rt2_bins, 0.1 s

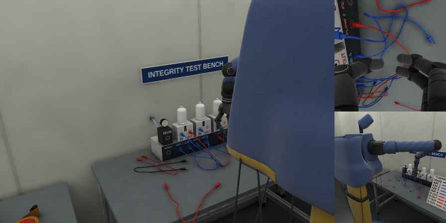R 672 -359 151, 1 11 -99, -100 6 0, 24, tips 0 -24 159, 15 23 160, -15 23 160. Base. Camera -361 719 799, 79 -52 -32, -57 -82 -6

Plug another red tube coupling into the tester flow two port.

0 115 119 123 129 129 159 214 128 128 128 128 128 128 128 128 128 128 128 128
